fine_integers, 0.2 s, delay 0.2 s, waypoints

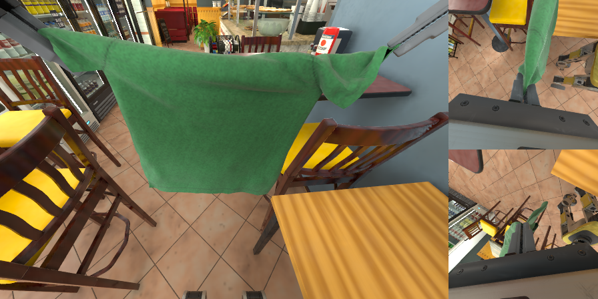R 360 -237 486, 24 49 -84, -70 -51 -50, 2. L 368 220 460, 25 -49 -83, -97 -6 -25, 4. Base. Head 0 45. Camera 122 0 525, 71 0 -71, 0 -100 0
36031,-23707,48572,-23193,10875,-190,224,36788,21996,45956,20081,-20162,8115,382,0,0,0,-6,7861

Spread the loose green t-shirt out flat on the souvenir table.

36051,-23752,48635,-23175,10727,-240,401,36882,21894,45985,20157,-20101,8165,604,67,-4,-1473,5,7807
